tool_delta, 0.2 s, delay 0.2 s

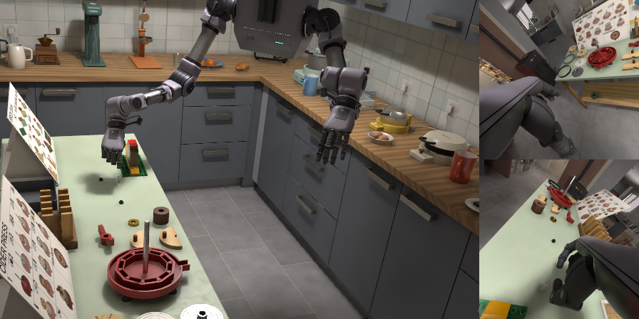R -366 821 1708, 0 100 0, 7 0 -100, 10, tips 16 29 108, 22 64 110, 5 43 74, -11 40 66, -27 37 60. L 315 551 1373, 0 100 0, 41 0 91, 96, tips 15 12 123, 26 -105 124, 5 -106 125, -16 -106 122, -40 -102 103. Base. Camera 1730, 4 40 92, 99 -10 0

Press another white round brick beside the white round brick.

R498500520500500500501t500499500i500500500m500500500r500500500l499500499 Lt500500500 B500500500
